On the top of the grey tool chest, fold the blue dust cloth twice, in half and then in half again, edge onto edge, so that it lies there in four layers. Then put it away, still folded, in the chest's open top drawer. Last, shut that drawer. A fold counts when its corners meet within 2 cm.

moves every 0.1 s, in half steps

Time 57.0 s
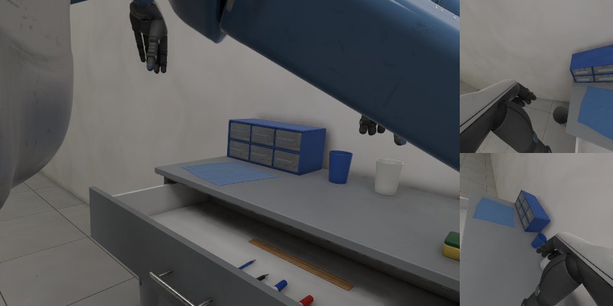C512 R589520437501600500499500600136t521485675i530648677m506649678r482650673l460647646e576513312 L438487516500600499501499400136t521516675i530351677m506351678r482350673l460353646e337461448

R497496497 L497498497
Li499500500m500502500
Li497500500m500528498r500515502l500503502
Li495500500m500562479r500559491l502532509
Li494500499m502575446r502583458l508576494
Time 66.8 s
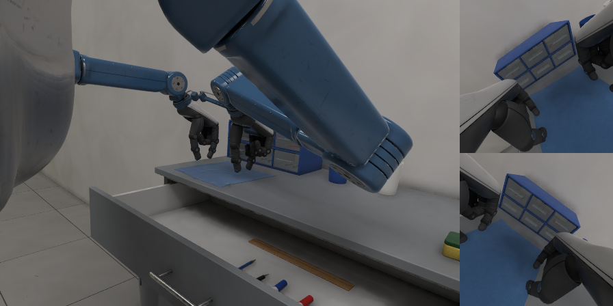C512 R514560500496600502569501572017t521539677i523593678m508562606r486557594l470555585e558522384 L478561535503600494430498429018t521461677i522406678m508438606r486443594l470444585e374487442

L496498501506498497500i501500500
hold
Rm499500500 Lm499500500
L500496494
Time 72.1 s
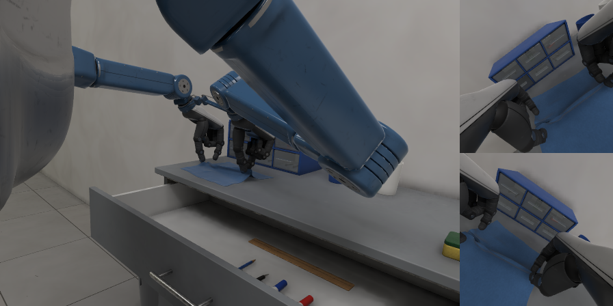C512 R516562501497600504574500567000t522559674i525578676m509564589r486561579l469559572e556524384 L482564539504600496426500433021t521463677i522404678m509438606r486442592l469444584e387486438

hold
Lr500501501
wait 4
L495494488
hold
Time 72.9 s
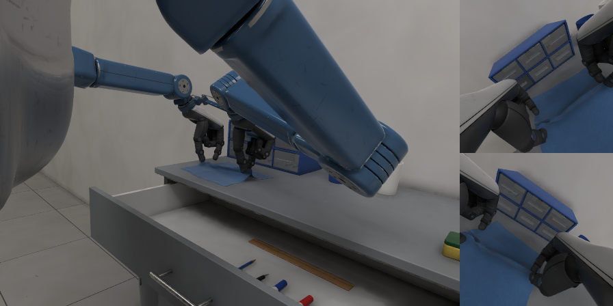C512 R516562501497600504574500567000t522559674i525578676m509564589r486561579l469559572e556524384 L482563539504600496426500433021t521463677i522404678m509438606r486443594l470444585e386487438

L492496491
hold
L495496494
L497496494
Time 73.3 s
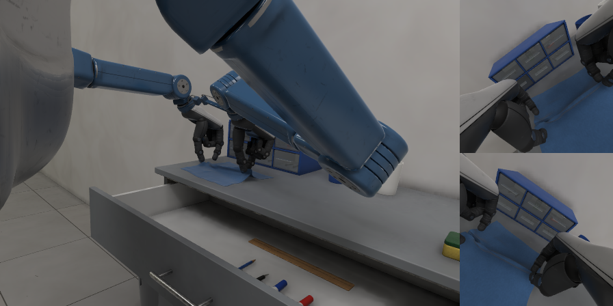C512 R516562501497600504574500567000t522559674i525578676m509564589r486561579l469559572e556524384 L482563538504600496426500433021t521463677i522404678m509438606r486443594l470444585e384487439

L500506497
L503520500
L503524497
L499520493
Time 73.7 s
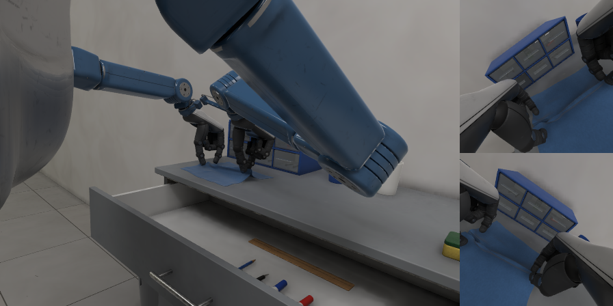C512 R516562501497600504574500567000t522559674i525578676m509564589r486561579l469559572e556524384 L483567539504600495426500433021t521463677i522404678m509438606r486443594l470444585e393486436

hold
L492504491
L492504491
hold
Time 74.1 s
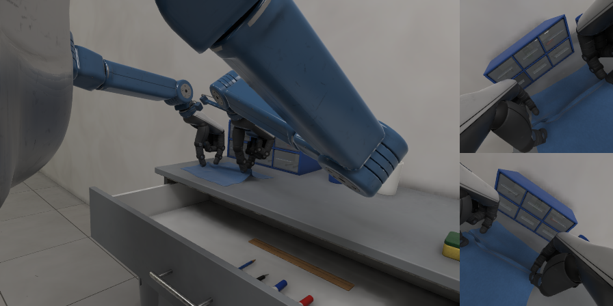C512 R516561501497600504574500567000t522559674i525578676m509564589r486561579l469559572e556524384 L483568539504600496426500433021t521463677i522404678m509438606r486443594l470444585e395486435

hold
Lt501501500i500499500
Lt500505500i499495500
Lt500510500i499490500
Lt500515500i499485500
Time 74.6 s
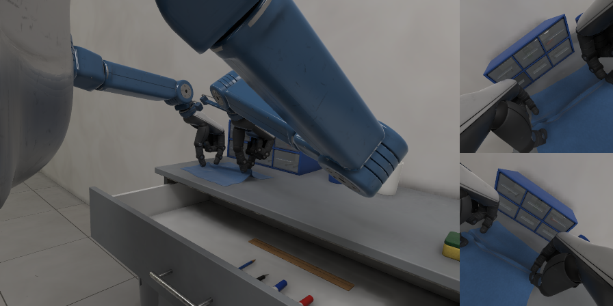C512 R516562501497600504574500567000t522559674i525578676m509564589r486561579l469559572e556524384 L483568539504600496426500433025t521466676i521401678m509438606r486443594l470444585e395486435

L492502491t501515500i500485500
Lt501512500i500489499
Li500494500
Lt500504501i500494500
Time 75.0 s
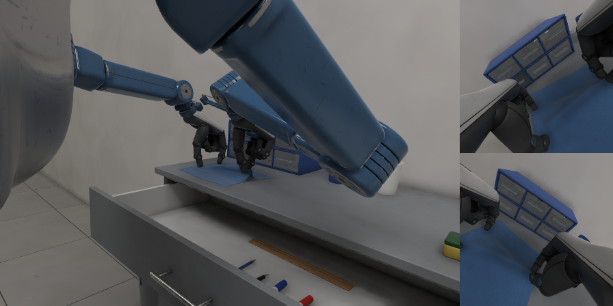C512 R516562501497600504574500567000t522559674i525578676m509564589r486561579l469559572e556524384 L483568540503600496426500433044t522478676i521386677m509438606r486443594l470444585e395486435

Lt500490500i501509500m500500498r500500498l500500498
Lt501477497i502521498m500500495r500500496l500500496
Lt502465493i503533494r500500496l501500496
Lt502472494i503526495m500500495r500500496l501499496
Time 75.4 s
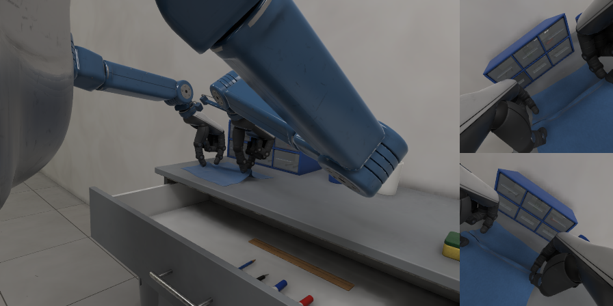C512 R516562501497600504574500567000t522559674i525578676m509564589r486561579l469559572e556524384 L483569539503600496426500433011t523456673i523408675m509438601r486443590l470444581e395486435

Lt501489498i501510498m500500495r500500496l501499496
L495482491t499503503i499496503m500500496r500499496
L493472490t499508504i498493503m500500496r500499496l501499497
L493474490t499507504i498493503m500500496r500499496l500499497
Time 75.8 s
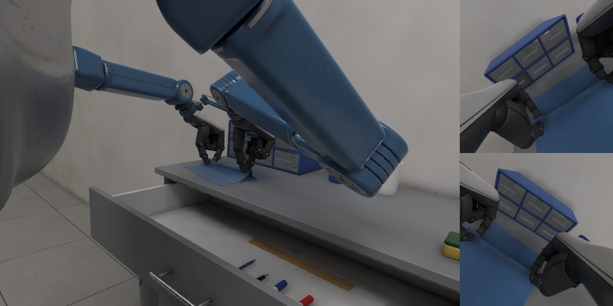C512 R516562501497600504574500567000t522559674i525578676m509564589r486561579l469559572e556524384 L483567540503600496426500433001t523448673i524414675m509438596r486442585l470443577e393486436

L492486488t499516504i498489503m500500508r500501507l500501506
Lt499517502i498488502
Lt499516501i499488501
Lt500512500i500489500m499500503r500500503l500500503
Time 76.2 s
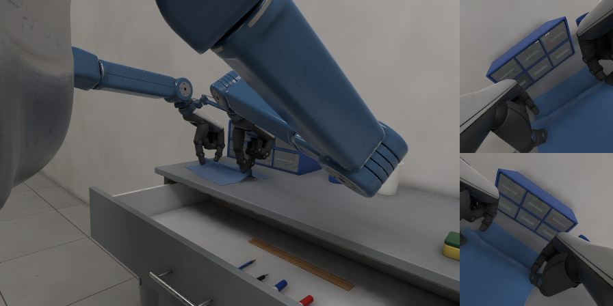C512 R516562501497600504574500567000t522559674i525578676m509564589r486561579l469559572e556524384 L483566539504600496426500433026t521467677i521400678m509438603r486443592l470444583e390487437

Lt500509500i500492500m499500502
Ll500501501
L496492490
hold
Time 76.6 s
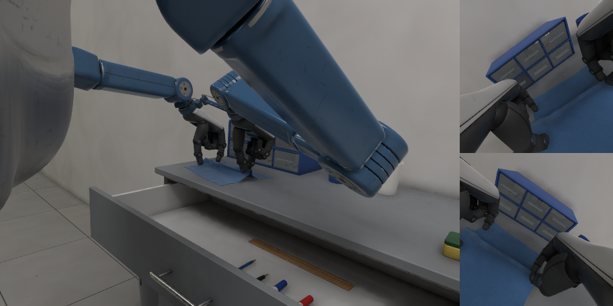C512 R516562501497600504574500567000t522559674i525578676m509564589r486561579l469559572e556524384 L483566539504600496426500433038t521475677i522392678m508439605r486443593l469445584e390487437

L495494491
hold
hold
L492492494506500492500e466510510
L490492493512500483500e420520523
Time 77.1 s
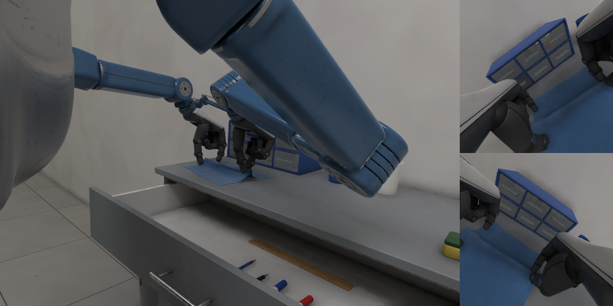C512 R516562501497600504574500567000t522559674i525578676m509564589r486561579l469559572e556524384 L484565539505600498426502433039t521475677i522392678m508438605r486443593l469445584e386487438

L485498490516500479500e406528522
L489500488518500475500e416536510
L489502485515500475500
L485500478
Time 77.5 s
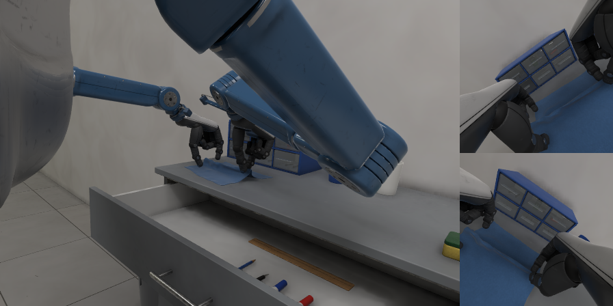C512 R516562501497600504574500567000t522559674i525578676m509564589r486561579l469559572e556524384 L482566539520598510428521434038t521475677i522392678m508438605r486443593l469445584e365493442

L483500470502502493500
L477500461e456524497
L473500454
L472500449
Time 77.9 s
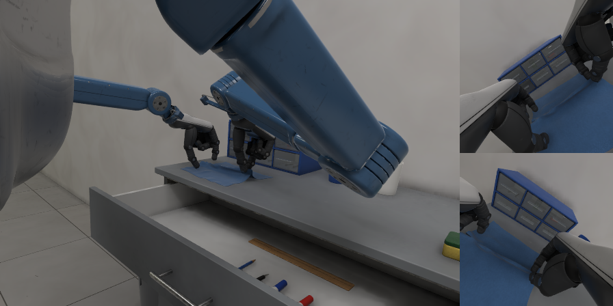C512 R516562501497600504574500567000t522559674i525578676m509564589r486561579l469559572e556525384 L478566532522597512428525435037t521474676i522392678m508438605r486443593l469445584e353497442

L478500453t501503500
L488496470
L498490489496500504500
L504482504488500514500t500502501
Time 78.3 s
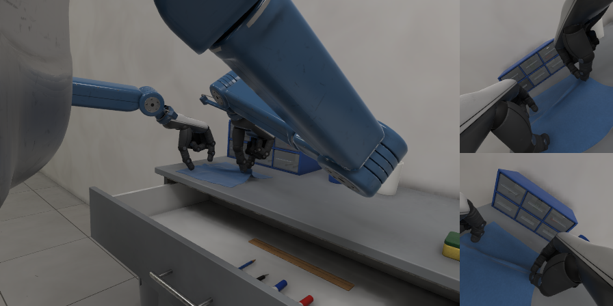C512 R516562501497600504574500567000t522559674i525578676m509564589r486561579l469559572e556524384 L476565526522597511428523435039t522476676i522392678m508438605r486443593l469445584e347498442

L507474510484500518500t499500500
L504478504490500512500
R497496497 L499490499497500506500t500499500
Lt500499500
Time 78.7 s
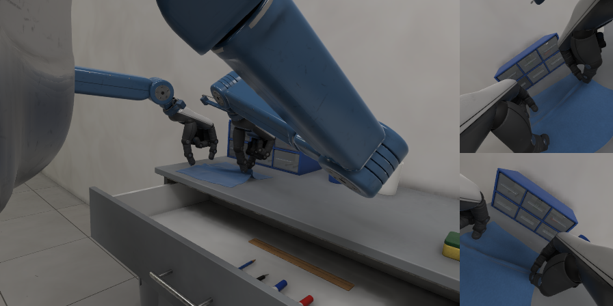C512 R516562501497600504574500567000t522559674i525578676m509564589r486561579l469559572e556524384 L477562527513599503426512434039t521476676i522392678m508438605r486443593l469445584e354492444

hold
L497496497
hold
L500498500
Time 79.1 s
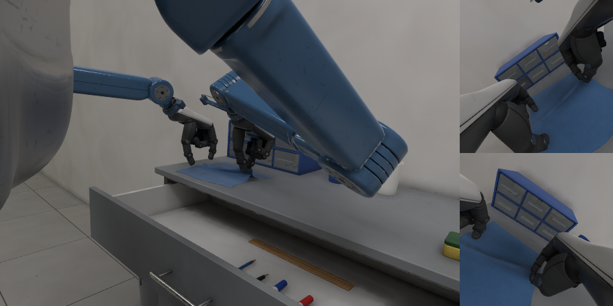C512 R516562501497600504574500567000t522559674i525578676m509564589r486561579l469559572e556524384 L476562527513599504426512434039t521475677i522392678m508438605r486443593l469445584e354492444

L501498501
L500498500
hold
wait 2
L500498500497496497500t500497500i500502500
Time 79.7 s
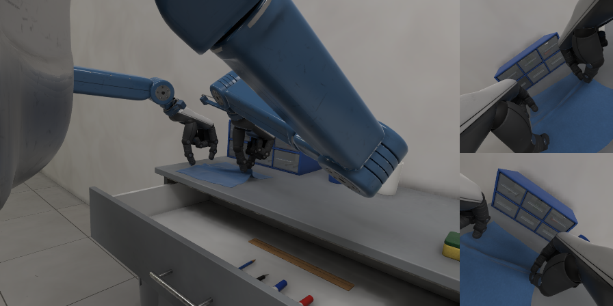C512 R516562501497600504574500567000t522559674i525578676m509564589r486561579l469559572e556524384 L477562528513599504426512434039t521475677i522392678m508438605r486443593l469445584e355492444

L504498502497492494500t500494500i500505500
L507500504497490494500t500491500i500509500
L510502507497490494500t500489500i500511500
L512502508499494496500t500489500i500511500
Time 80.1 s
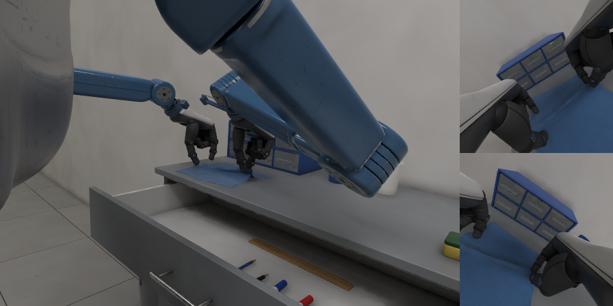C512 R516562501497600504574500567000t522559674i525578676m509564589r486561579l469559572e556524384 L479563529517599502431513429025t521466677i522401678m508439605r486443593l469445584e357493443

L512504508500498497500t500493498i500508498m500500499r500499499l501500499
L513506505t500502500i499501500m500499500r500499500l501500500
L506508503t500501500i499501500
L501508501t500499501m500500501l500500501
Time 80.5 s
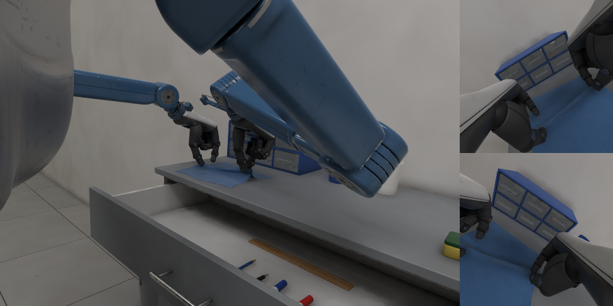C512 R516562501497600504574500567000t522559674i525578676m509564589r486561579l469559572e556524384 L481565531518598501432513428019t521462676i522406678m509438605r486443593l470445584e362494442

L499506499t500499500
L499508499t501486497i502515496m500500498r500500498l500499498
L499510499t500499500i501501500m499500500r500500501l501500500
L501506499t500496499i501503499m499500500r499500500l501500500
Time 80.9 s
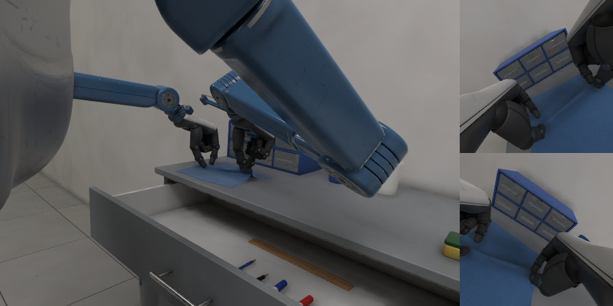C512 R516562501497600504574500567000t522559674i525578676m509564589r486561579l469559572e556524384 L481568532518598502432514428005t522453675i523415676m509438604r486443593l470444583e363495442

L504500502499500501500t501490498i502509498m500500497r500500497l500500497
L505506506491500511500t499506502i498496501m501500501r500500501l500500501
L505506506482500519500r500500502
L504504499485500514500t498513503l500500502
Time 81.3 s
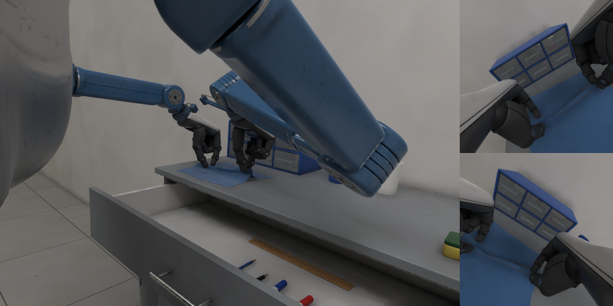C512 R516561501497600504574500567000t522559674i525578676m509564589r486561579l469559572e556524384 L483568533511599495431504428006t522452675i522411677m509438605r486443594l470445584e374492441

Lt498512502
hold
L492504497501498501500t500509502
hold
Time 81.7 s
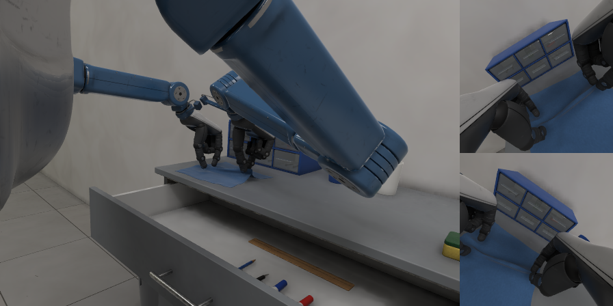C512 R516562501497600504574500567000t522559674i525578676m509564589r486561579l469559572e556525384 L483568533509599492431500427014t522459676i521409678m509438606r486443594l470444585e378491440

L496506496
Lt499501500i500500501
Lt499495500i500504500
Lt500494500
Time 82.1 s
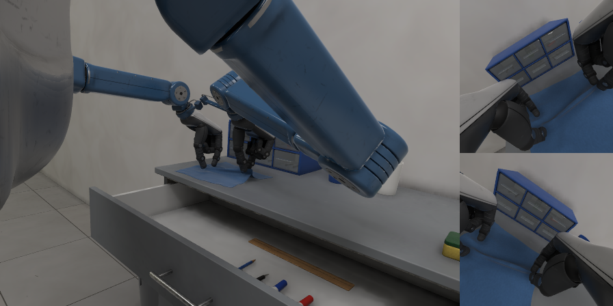C512 R516562501497600504574500567000t522559674i525578676m509564589r486561579l469559572e556525384 L483568533508599492431500427014t521460677i522410678m509438606r486443594l470444585e378490440

Lt500494500i501506500
Lt500494499i501505500
Lt500494499i501505500
Li500505500
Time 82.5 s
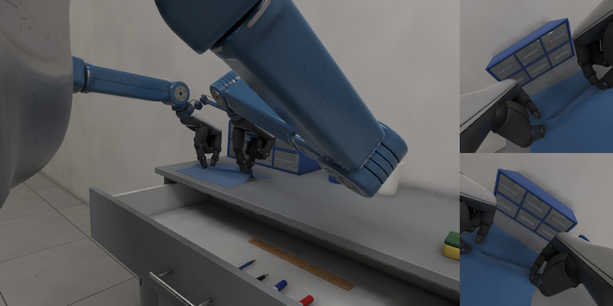C512 R516562501497600504574500567000t522559674i525578676m509564589r486561579l469559572e556525384 L483568533508599492431500427004t522453676i523417678m509438606r486443594l470444585e378490440

Li500505500
Lt499497500i500505500
Li501505500
Lt500497500i501505500
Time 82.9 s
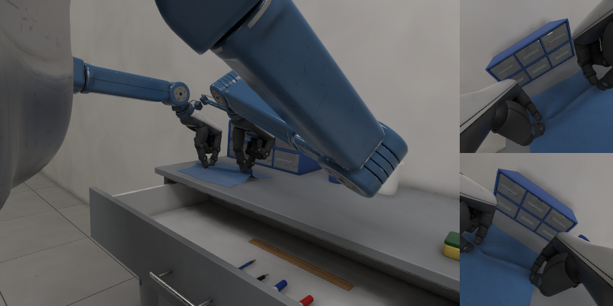C512 R516562501497600504574500567000t522559674i525578676m509564589r486561579l469559572e556525384 L483568533509599492431500427000t522449676i523422678m509438606r486443594l470444585e378491440

Lt500497501i501505500
Lt500497500i501505499
Lt500496500i501505499
Lt500499500i500502500
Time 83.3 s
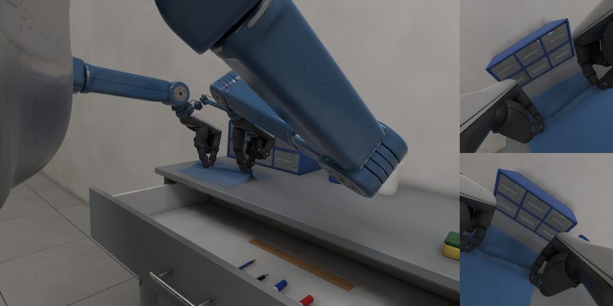C512 R516562501497600504574500567000t522559674i525578676m509564589r486561579l469559572e556525384 L483568533508599492431500427000t522447677i524426679m509438606r486443594l470444585e378490440

Lt501487496i502513495m500500498r500500498l501500499
Lt502473490i505528488m500501495r500500496l501500496
Lt504461483i507538481r500500496
Lm500500495r500500496l501499496
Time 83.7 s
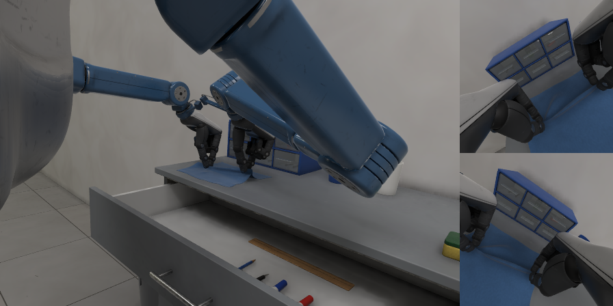C512 R516562501497600504574500567000t522559674i525578676m509564589r486561579l469559572e556525384 L483568533508599492431500427000t522446677i524429678m509439601r486443590l470444581e378490440

Lt504461483m500500495r500500496l501499496
Lm500500496r500499496
Lt504461483i507537481m500500496r500499496l500499497
Lm500500496r500499496l500499497
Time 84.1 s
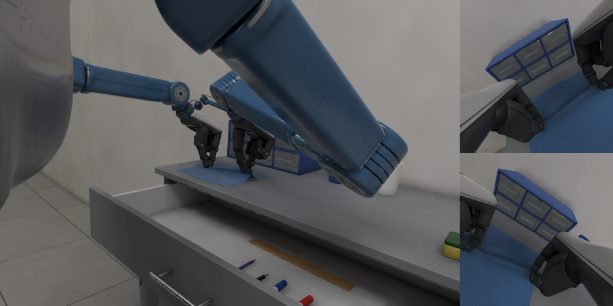C512 R516562501497600504574500567000t522559674i525578676m509564589r486561579l469559572e556525384 L483568533508599492431500427000t522446677i524429678m509439596r486442585l470443577e378490440

Lm500500496r500499496l500499497
Lm500499496r499499496l500499497
Lr499499497
Lm500498498r499498498l500499498
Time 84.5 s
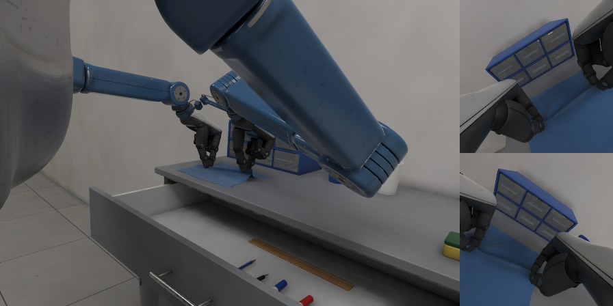C512 R516562501497600504574500567000t522559674i525578676m509564589r486561579l469559572e556525384 L483568533508599492431500427000t522446677i524429678m509438590r486441580l469441573e378490440

Lm500498498
Lr500498499
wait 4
L496496496
L496484496e506490500
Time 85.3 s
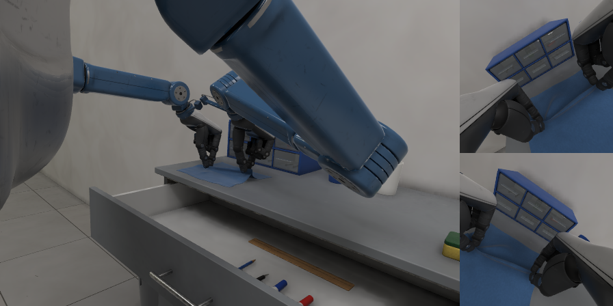C512 R516562501497600504574500567000t522559674i525578676m509564589r486561579l469559572e556525384 L483568533508599492431500427000t522446677i524429678m509436589r486439579l469441572e378490440

L496470496e504484504
L496458496e504482504
L497468494e511490500
Le519496496
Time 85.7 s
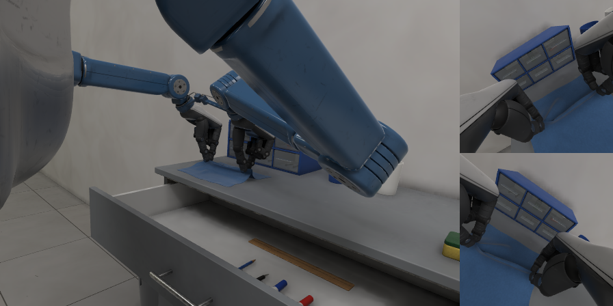C512 R516561501497600504574500567000t522559674i525578676m509564589r486561579l469559572e556524384 L483562533508599492432500427000t522445677i524429678m509436589r486439579l469441572e375487442

hold
hold
hold
hold
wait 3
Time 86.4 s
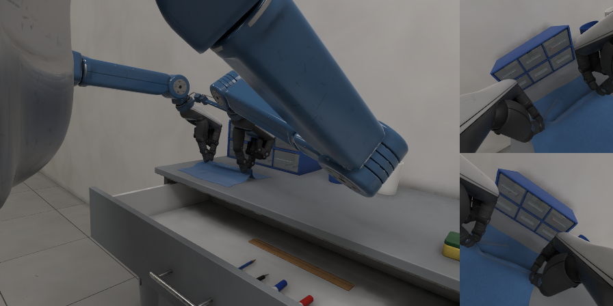C512 R516562501497600504574500567000t522559674i525578676m509564589r486561579l469559572e556524384 L483562533508599492431500427000t522445677i524429678m509436589r486439579l469441572e375487442

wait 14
R499494499 L497492497
R499474496504492502500 L496476496503502500500
R499450496510484502500e527476485 L497452494507502499500
R500426494511488500500e526470495 L496428493507500496500
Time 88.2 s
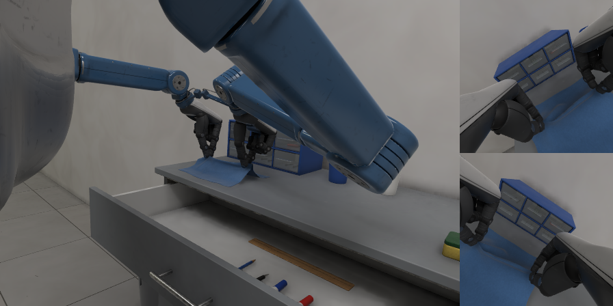C512 R516555501496600508569497572000t522559674i525578676m509564589r486561579l469559572e559522382 L483556533509600495431503428000t522445677i524429678m509436589r486439579l469441572e372485443

R496414496510496496500 L496414493507500493500
R494410497509500492500 L495412494509502492500
R496414498507500490500 L499414499509502492500
R507424510510500490500 L510424510509502489500e497468506
